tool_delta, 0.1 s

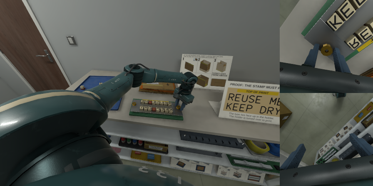R 429 223 -116, 0 100 0, -72 0 70, 110. L 260 454 435, 0 100 -1, -41 0 91, 36. Base. Head 44 38. Camera 1371, 0 61 79, 100 0 0

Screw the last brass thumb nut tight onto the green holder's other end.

R500500500 L500500500500500487500 B500500500 E499500
